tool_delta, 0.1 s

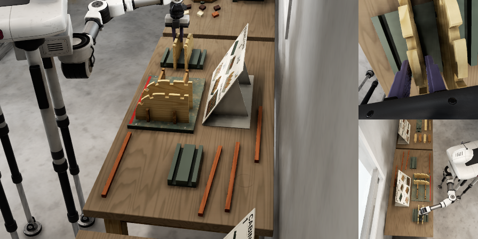R -37 1008 2069, 0 100 0, 99 0 -17, 23. Base. Camera 1125, -2 58 81, 100 3 0

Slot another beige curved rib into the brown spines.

R500500500500500500477 B500500500
